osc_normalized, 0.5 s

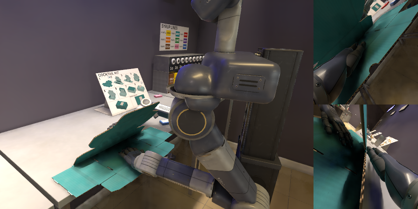R 462 -136 872, 12 41 -90, 26 87 43, 29, tips 53 105 74, 27 143 97, 4 154 102, -18 145 97, -40 122 85. L 322 14 834, 26 -25 -93, -67 64 -36, 29, tips 56 -104 74, 27 -143 98, 4 -153 102, -18 -144 98, -40 -123 85. Base. Camera 10 665 1368, 32 -90 -31, -94 -35 4

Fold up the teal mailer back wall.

[-0.117, 0.014, -0.084, -0.073, 0.025, -0.002, 0.35, 0.008, -0.003, 0.000, 0.000, 0.000, 0.000, 0.000, 0.000, 0.000, 0.000, 0.000, 0.000, 0.000, 0.000, 0.000, 0.000, 0.000, 0.000, 0.000, 0.000, 0.000, 0.70, 0.000, 0.000, 0.000, 0.000, 0.000, 0.000, 0.000, 0.000, 0.000, 0.001, -0.007, -0.003, 0.000, 0.000, 0.000, 0.000, 0.000, 0.000]
